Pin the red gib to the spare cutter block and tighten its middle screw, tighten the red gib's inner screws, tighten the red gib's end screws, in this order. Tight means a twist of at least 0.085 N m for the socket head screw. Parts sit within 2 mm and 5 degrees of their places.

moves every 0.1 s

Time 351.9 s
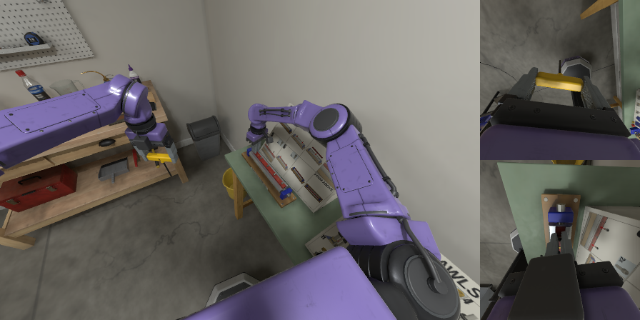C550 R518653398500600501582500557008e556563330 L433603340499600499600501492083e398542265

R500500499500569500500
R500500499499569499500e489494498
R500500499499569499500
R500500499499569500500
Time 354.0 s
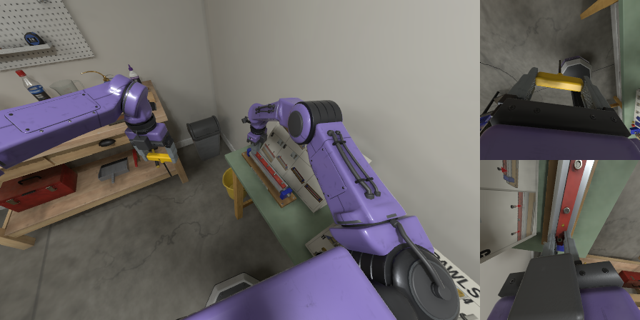C550 R519653396499600499438498422018e540556328 L433603340499600499600501492083e398542266

R499500500500463500500
R500500500501442500500e513501503
R500500500501433500500
R500499500500431500500
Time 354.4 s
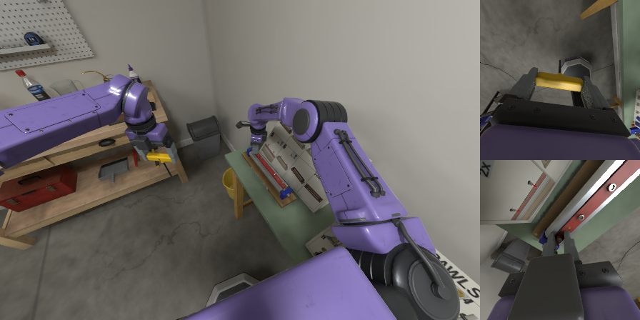C550 R519653396500600499483499401018e544557328 L433603340499600499600501492083e398542266

R500499500500431500500
R500500500500431500500
R500500499500431501500e517505503
R500500499500431500500
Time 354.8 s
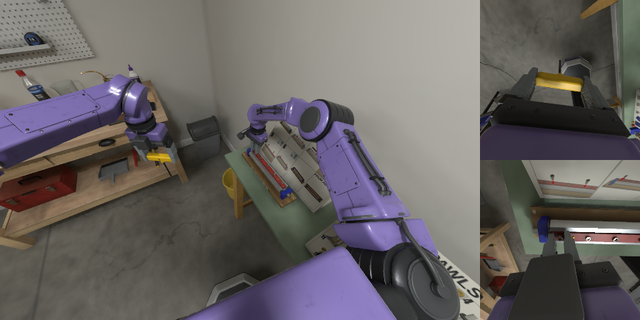C550 R519653397501600499575499433018e548558329 L433603340499600499600501492083e398542266

R501500500500432500500
R500501500500432500500
R500500500500431500500
R500499500500431500500e513509502
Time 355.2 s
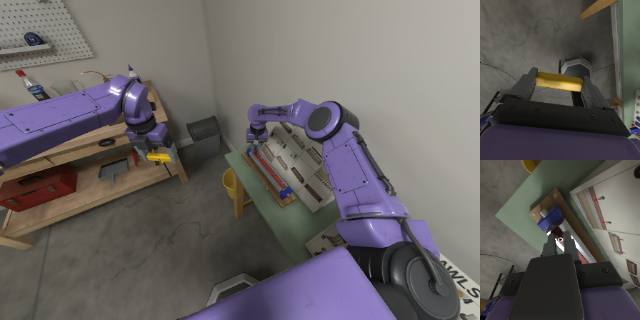C550 R519653398501600500600499505018e553561330 L433603340499600499600501492083e398542266

R500500500500431500500
R500500500500432500500
R500500500500431500500
R500500499500431500500
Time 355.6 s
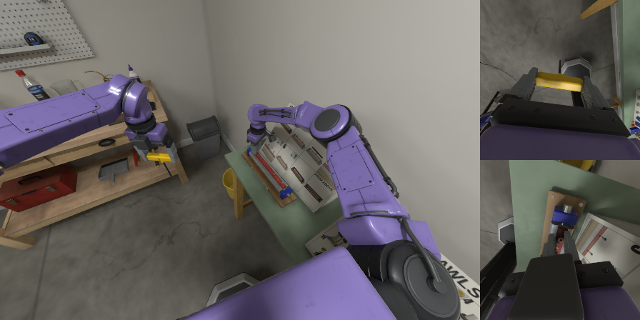C550 R518653398500600501559499581018e557564331 L433603340499600499600501492083e398541265

R500500500500431500500e510509500
R500500500500431500500
R501500500500431500500
R500500500500431500500
